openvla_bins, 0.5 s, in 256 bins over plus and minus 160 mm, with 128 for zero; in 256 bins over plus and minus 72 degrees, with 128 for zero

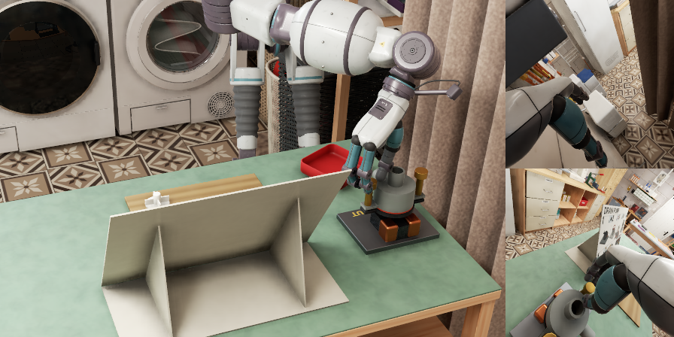R 236 18 1657, -2 84 54, -77 33 -55, 29, tips 20 34 153, 34 84 155, 9 83 155. L 923 -224 1964, -2 85 53, -12 -53 84, 119, tips 21 13 152, 30 -130 154, 6 -130 154. Camera 1035, 2 -85 -53

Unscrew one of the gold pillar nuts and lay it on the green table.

128 128 128 128 128 128 40 128 129 128 128 125 128 128 128 128 128 128 128 128 128 128 255 128 128 128 128 128 128 128 128 128
